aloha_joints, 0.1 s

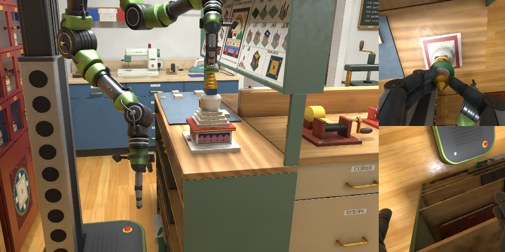R joints 45 -17 75 -32 -45 -103, 228 -388 769, 8 20 -98, 19 96 21, 126, tips 0 -88 137, 12 87 138, -12 87 138. L joints -46 36 75 32 -87 129, 473 -267 1161, 0 1 -100, -22 -98 -1, 17, tips 0 19 143, 12 -16 145, -12 -16 145. Torso joints 840. Base. Camera 202 -1360 1277, 17 94 -30, 98 -18 1
[-0.803, 0.627, 1.305, 0.558, -1.515, 2.244, 0.14, 0.000, 0.019, 0.143, 0.012, -0.016, 0.145, -0.012, -0.016, 0.145, 0.785, -0.292, 1.317, -0.550, -0.791, -1.792, 1.00, 0.000, -0.088, 0.137, 0.012, 0.087, 0.138, -0.012, 0.087, 0.138, 0.840, 0.000, 0.000, 0.000]

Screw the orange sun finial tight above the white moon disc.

[-0.850, 0.555, 1.425, 0.259, -1.321, 2.764, 0.03, 0.000, 0.007, 0.140, 0.012, -0.006, 0.142, -0.012, -0.006, 0.142, 0.784, -0.290, 1.315, -0.553, -0.792, -1.790, 1.00, 0.000, -0.088, 0.137, 0.012, 0.087, 0.138, -0.012, 0.087, 0.138, 0.840, 0.000, 0.000, 0.000]
